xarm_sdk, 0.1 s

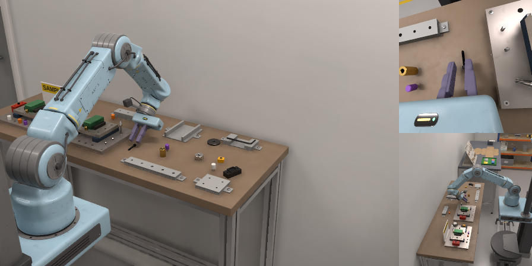R 523 68 31, -77 0 -64, 0 100 0, 18. Base. Camera -611 -850 743, 78 45 -43, 50 -87 0
arm.set_servo_cartesian([522.7, 68.3, 30.6, -180.0, -50.1, -179.9])
arm.set_gripper_position(210)
base.move(0.0, 0.0, 0.0)

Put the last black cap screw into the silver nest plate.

arm.set_servo_cartesian([523.7, 68.5, 28.6, -180.0, -50.1, -179.9])
